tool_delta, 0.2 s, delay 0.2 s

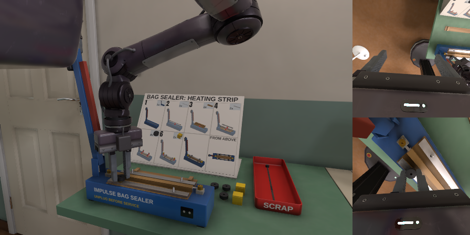R -146 254 546, 0 100 -1, 83 0 55, 22. L -388 -60 803, 0 100 0, 94 0 -34, 110. Base. Camera 341, 0 18 98, 100 0 0

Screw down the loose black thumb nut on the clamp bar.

R502501500500501532495 L500500500500500500500 B500500500
